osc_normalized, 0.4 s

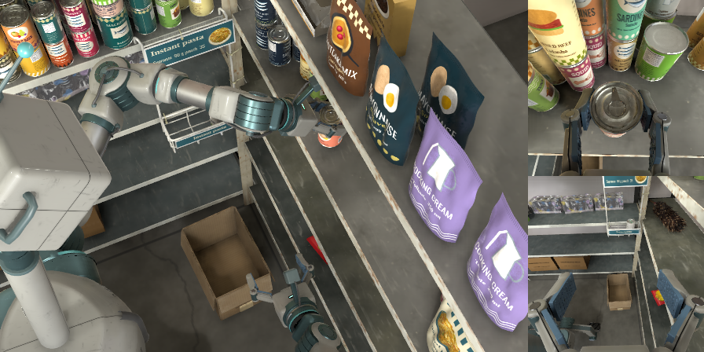R 431 46 995, 0 94 -35, 100 0 1, 96. L 668 266 1092, 81 0 -58, 0 -100 1, 52. Base. Camera 211 -530 2419, 17 47 -86, 92 -39 -3

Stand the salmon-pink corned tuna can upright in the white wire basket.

[0.000, 0.000, 0.000, 0.000, 0.000, 0.000, -1.00, -0.092, -0.008, 0.001, 0.000, 0.000, 0.000, 0.11, 0.000, 0.000, 0.000]
